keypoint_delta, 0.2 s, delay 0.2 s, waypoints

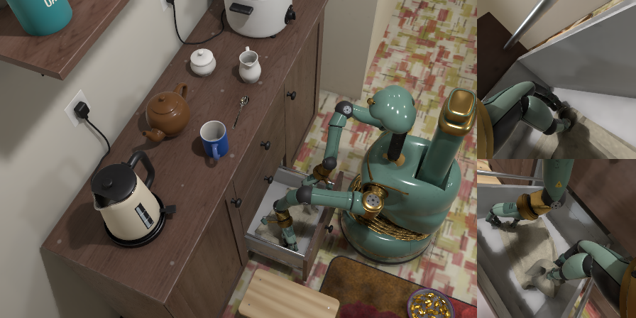R 134 1816 991, 18 97 -17, -96 21 17, 0, tips 12 34 106, 17 41 105, 2 39 106. L 24 1945 814, -8 99 -7, -53 1 85, 27, tips 13 -20 104, 17 -59 105, 3 -59 105. Camera 2068, -8 84 54, 100 10 0

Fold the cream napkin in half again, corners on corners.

R500499500500500501499500501t502515495i499491496m501495497 L500503501502500497498501504i500500500m500500500
